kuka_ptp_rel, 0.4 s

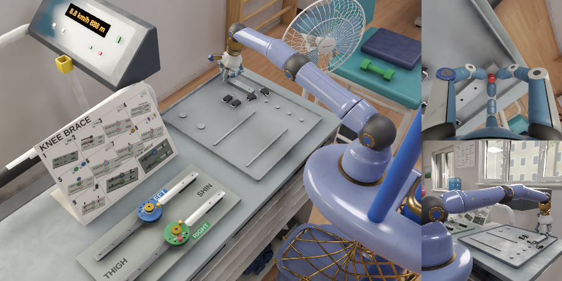R joints 7 74 -17 27 18 68 55, 755 -138 26, 20 -4 -98, 32 -94 10, 22, tips 0 -19 132, 16 9 132, -17 9 133. Torso joints 538. Base. Camera -128 1030 1138, 44 -53 -72, -76 -65 1

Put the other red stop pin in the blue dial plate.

PTP_REL {A1 0.05, A2 0.27, A3 0.01, A4 -0.30, A5 0.00, A6 0.02, A7 0.04}
GRIP(16.5)
SET_thumb({thumb_x 0.0, thumb_y 1.9, thumb_z -1.0})
SET_index({index_x -4.1, index_y -2.0, index_z -1.9})
SET_middle({middle_x 4.0, middle_y -2.1, middle_z -1.9})
